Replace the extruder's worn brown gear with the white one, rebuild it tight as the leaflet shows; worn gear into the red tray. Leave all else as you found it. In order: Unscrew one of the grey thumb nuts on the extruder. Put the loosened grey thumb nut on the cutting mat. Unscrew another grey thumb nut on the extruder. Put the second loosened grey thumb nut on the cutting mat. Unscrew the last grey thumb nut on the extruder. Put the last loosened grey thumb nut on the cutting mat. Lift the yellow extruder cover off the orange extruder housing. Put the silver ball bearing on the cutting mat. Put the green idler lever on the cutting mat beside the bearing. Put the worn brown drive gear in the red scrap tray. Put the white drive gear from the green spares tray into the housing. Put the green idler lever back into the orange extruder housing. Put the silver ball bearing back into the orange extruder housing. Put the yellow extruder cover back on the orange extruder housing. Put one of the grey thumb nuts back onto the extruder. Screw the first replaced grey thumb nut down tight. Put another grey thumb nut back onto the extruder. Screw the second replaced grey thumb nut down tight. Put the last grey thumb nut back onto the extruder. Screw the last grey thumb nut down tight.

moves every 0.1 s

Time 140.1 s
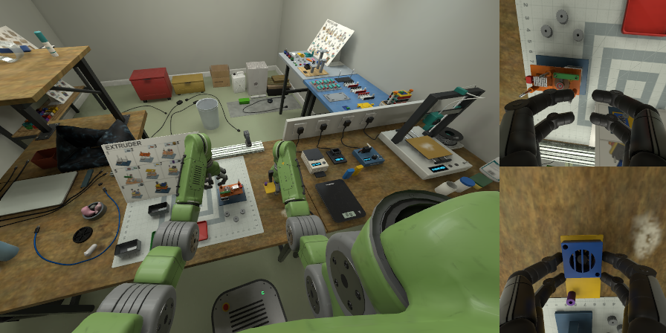C551 R533687366499600500522500402054t518465646i518535646m482535646r482465646e539631289 L460669360508600501404508473022t518519631i518481630m482481630r482518630e450622284

R508506499 L528501513
L517500507
L508500503501500499500
hold
hold
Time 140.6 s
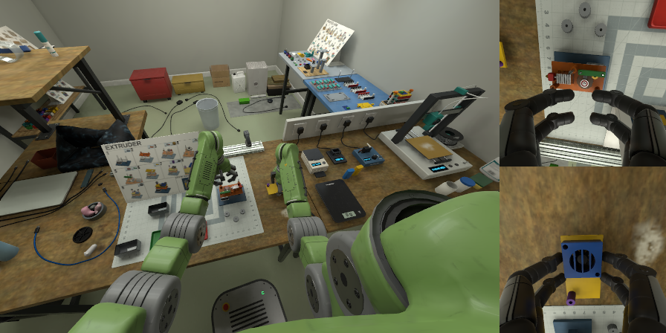C551 R535688366500600500522500402054t518465646i518535646m482535646r482465646e539632289 L469670365510599503404510473022t518519631i518481630m482481630r482518630e453620287

hold
hold
hold
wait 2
R498499498 L498500498
hold
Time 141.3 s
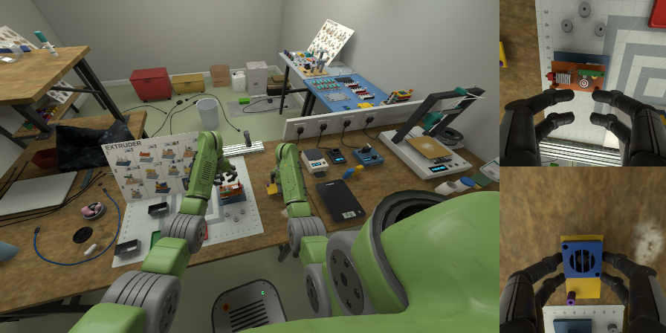C551 R534689366500600500522500402054t518465646i518535646m482535646r482465646e539632289 L468670365510599503404510473022t518519631i518481630m482481630r482518630e453620287

hold
hold
L500503499500501500500
L501508499
L501512498
L501514498500501499500
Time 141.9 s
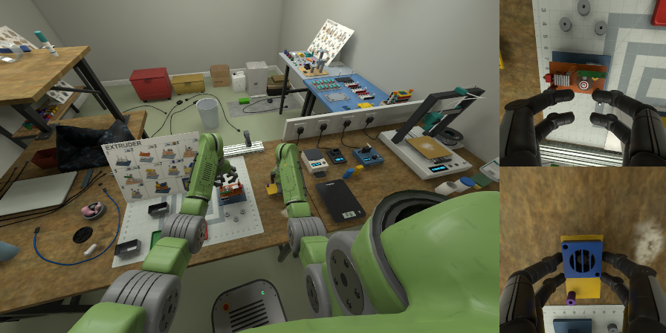C551 R534689366500600500522500402054t518465646i518535646m482535646r482465646e539632289 L469673365510599503404510474022t518519631i518481630m482481630r482518630e453621287

L500517498
L499518498
L499515498
L499509499
L500503499
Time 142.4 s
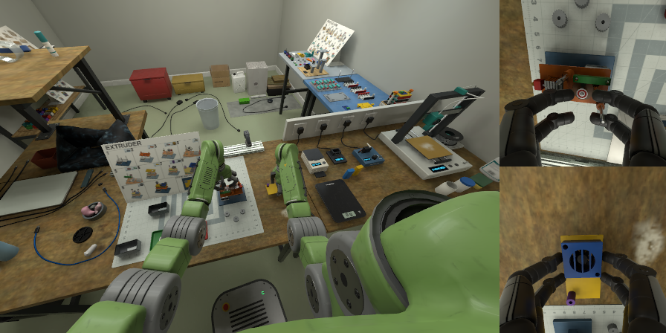C551 R534689366500600500522500402054t518465646i518535646m482535646r482465646e539632289 L469682365510599502404511475022t518519631i518481630m482481630r482518630e453623286

hold
hold
hold
L499500498
hold
hold
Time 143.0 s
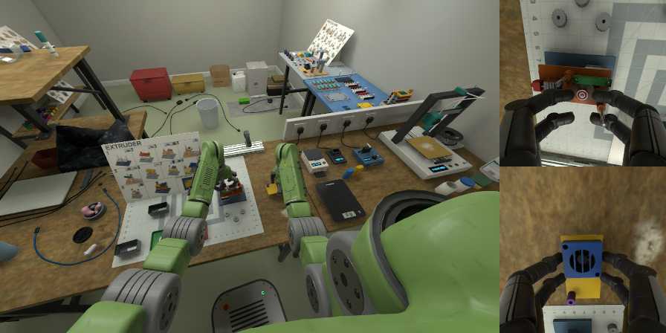C551 R534689366500600500522500402054t518465646i518535646m482535646r482465646e539632289 L469682365511599503404511475022t518519631i518481630m482481630r482518630e453623286

hold
Lt500494500i500505500m500505500r500496500
hold
Lt500495500r500496500
Lt500497500i500505500m500505500r500496500
Lt500498500i500505500m500505500r500496500
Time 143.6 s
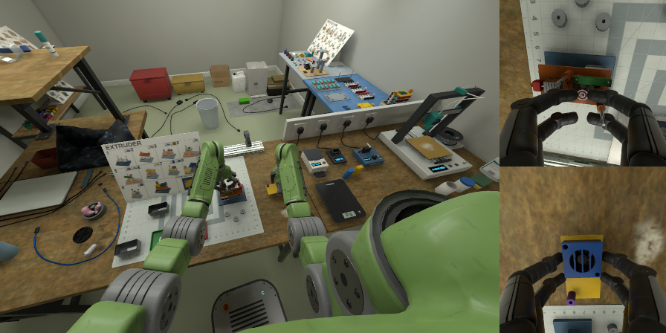C551 R534689366500600500522500402054t518465646i518535646m482535646r482465646e539632289 L469682365511599503404511475011t518513631i518486631m482487630r482513630e453623286

Lt500497500i500500501r500496500
Lt500502500i500499500m500505501r500496501
Lm500505500r500496500
Lm500505500r500495500
Lm500504500r500495500
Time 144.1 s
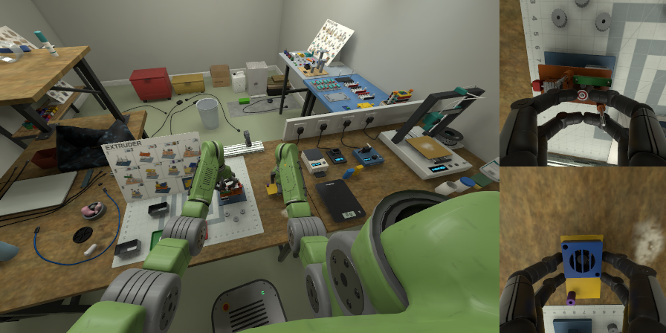C551 R534689366500600500522500402054t518465646i518535646m482535646r482465646e539632289 L469682365511599503404511475013t518515631i518485631m482494631r482508631e453623286

Lt500497499i500503499m500502499r500498499
L499498499t500494498i500507497m500505497r500495497
L499496499t500494497i500508496m500507495r500494495
L499493498t500495498m500506496r500495497
L499491498i500509496m500506496r500494496
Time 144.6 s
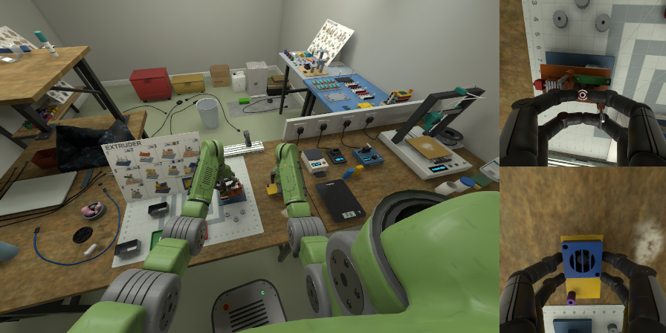C551 R534689366500600500522500402054t518465646i518535646m482535646r482465646e539632289 L469680365510599503404511475010t518512631i518486631m482495630r482506630e453623286

L500491499t500494497m500507496r500493496
Li500510495m500508496
hold
L499499498
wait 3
L499495498
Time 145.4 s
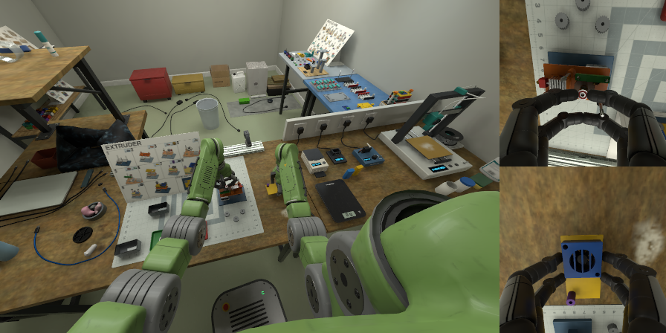C551 R534689366500600500522500402054t518465646i518535646m482535646r482465646e539632289 L469679365511599503404511475010t518512631i518487631m482495630r482507630e453622286

L499490498
L499479499
L499470499
L497468497500500501500
L492474494
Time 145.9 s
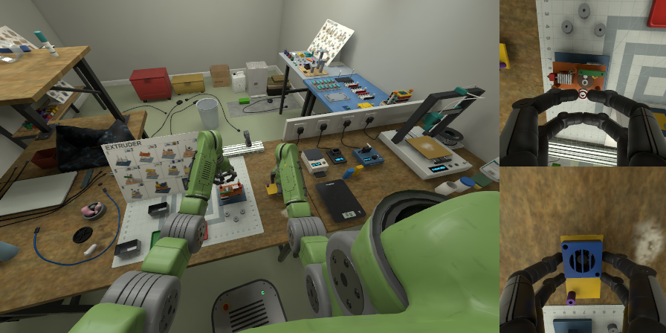C551 R534689366500600500522500402054t518465646i518535646m482535646r482465646e539632289 L468668364510599503404511475010t518512631i518487631m482495630r482507630e453620287

L481485489499500502500
L468494483499500503500
L457499477498499504500
L451500475498499505500
L453500476498500505500
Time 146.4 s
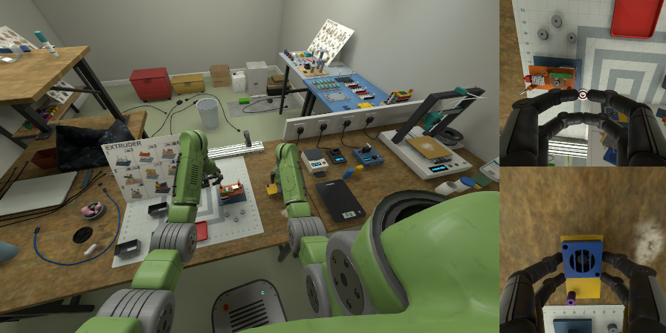C551 R534689366500600500522500402054t518465646i518535646m482535646r482465646e539632289 L451664356504600502404505474010t518512631i518487631m482495630r482507630e447623280

L460502479498500504500
L470508484498500503500
L478516488499500502500
L481530489
L480542489500499501500
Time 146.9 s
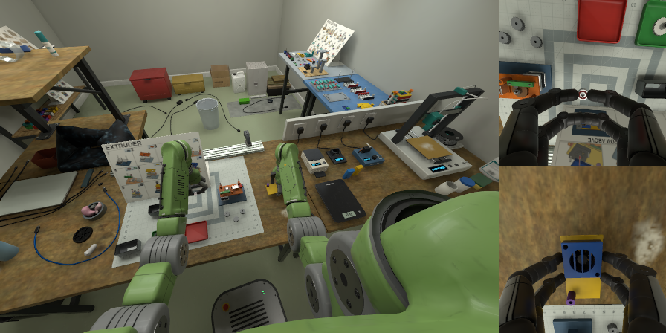C551 R534689366500600500522500402054t518465646i518535646m482535646r482465646e539632289 L436671349500600500403500474010t518512631i518487631m482495630r482507630e442627274

L479549488
L479549488
L482541489
L487531492
L493520495t500493496m500508495r500492496
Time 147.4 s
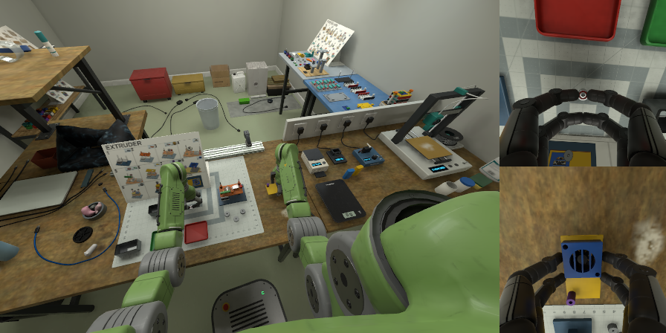C551 R535688366500600500522500402054t518465646i518535646m482535646r482465646e539632289 L427694344500600500404500473009t518512631i518487631m482495630r482507630e440636268

L497513497
L499508499t500494496i500508496m500507496r500493496
L500506499t500496498i500506498m500505498r500496498
Li500505498m500504498
L500501499
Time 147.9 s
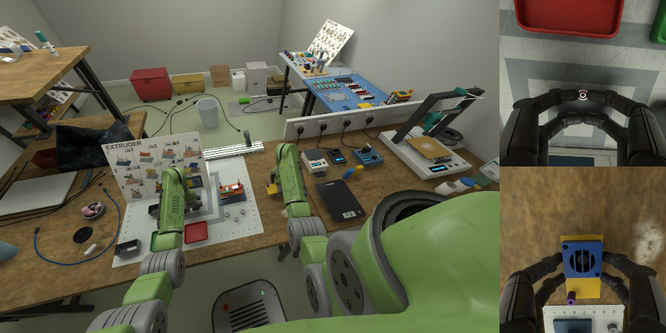C551 R535689366500600500522500402054t518465646i518535646m482535646r482465646e539632289 L426698344500600500404500473009t518512631i518487631m482495630r482507630e439637267

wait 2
Lt500497498i500504498m500503498r500497499
Lt500499499i500502499m500501499r500499499
Lt500501500i500499500m500499500r500501500
Lt500502500i500498500m500499500r500501500
Lt500503500i500497500m500498500r500502500
Lt500503500i500497500m500497500r500503500
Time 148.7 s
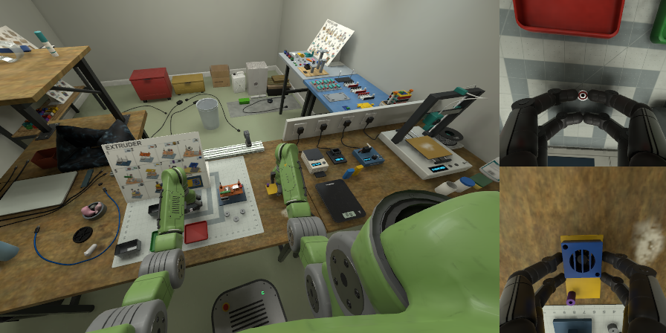C551 R535689366500600500522500402054t518465646i518535646m482535646r482465646e539632289 L426699344500600500404500473012t518514631i518486631m482493631r482508631e439637267

Lt500507500i500493500m500488500r500510500
Lt500504500i500495500r500510500
Li500498500
hold
hold
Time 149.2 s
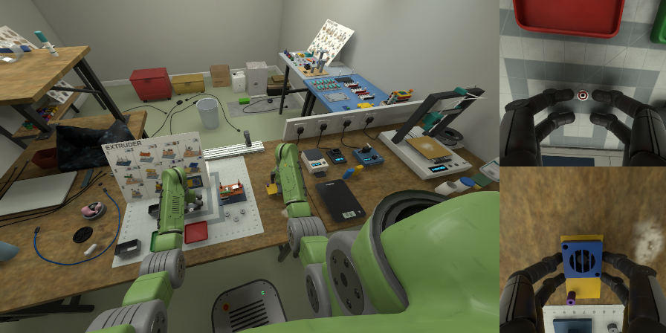C551 R535689366500600500522500402054t518465646i518535646m482535646r482465646e539632289 L426699344500600500404500473022t518519631i518481631m482481631r482519631e439637267

hold
hold
L501499499
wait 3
L500495499
L500490499
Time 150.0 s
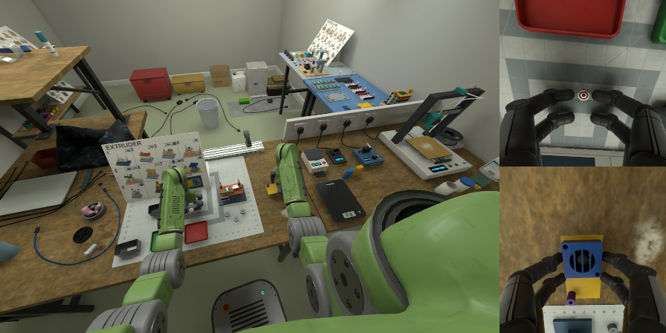C551 R535689366500600500522500402054t518465646i518535646m482535646r482465646e539632289 L426698344500600500404500473022t518519631i518481631m482481631r482519631e439637267

L501485499
L503481500
L508476502
L513469504
L518461506
